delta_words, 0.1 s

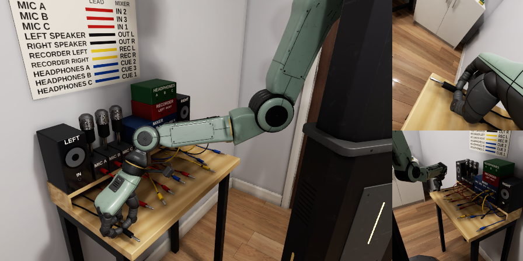R -193 526 524, 2 100 1, -68 2 -73, 0, tips 22 46 128, 25 65 130, 8 53 79, -14 50 71. Base. Camera 539, 1 39 92, 100 -2 0

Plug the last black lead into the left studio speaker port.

R right 11 up 16 near 9 tipaway 1 cw 10 tipright 2t501509496i502491495m500500498r500501497 B500500500
